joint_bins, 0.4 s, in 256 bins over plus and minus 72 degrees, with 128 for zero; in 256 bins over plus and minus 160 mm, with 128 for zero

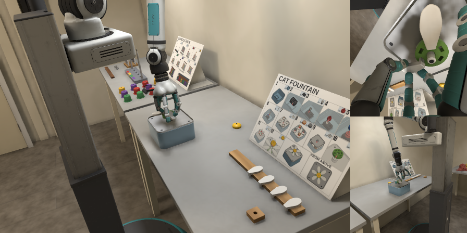R joints -21 59 133 67 -14 -31, 311 38 141, -3 -25 -97, 97 -23 3, 24, tips 0 -14 148, 112 -36 130, 16 23 150, -10 15 146, -86 -28 147. Torso joints 973. Base. Camera -122 -983 686, 36 82 -45, 87 -46 -14

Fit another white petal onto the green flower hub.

123 129 129 122 121 133 14 128 128 128 128 128 128 128 128 128 128 128 128 128 128 128 128 128 128 128
